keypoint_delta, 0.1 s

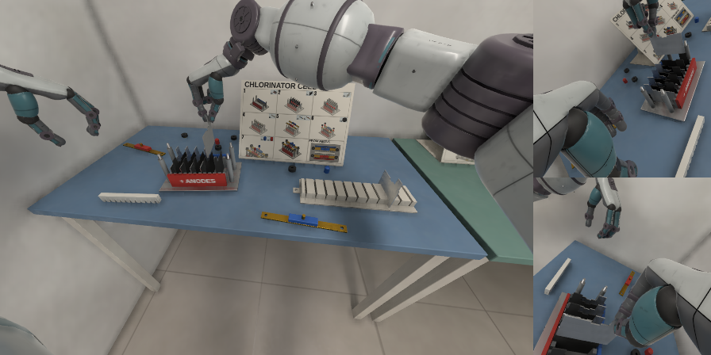R -177 209 533, -14 99 -2, -96 -13 24, 0, tips 21 51 152, 25 66 154, 9 55 78. L -506 217 433, 0 100 0, -60 0 -80, 50, tips 22 -23 153, 30 -93 154, 6 -93 154. Camera 424, 0 65 76, 100 0 0

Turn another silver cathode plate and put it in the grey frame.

R500502500500501500500501500t508530487i506470484m500499501 L500501500497501496503501503t500500500i500501500m500500500
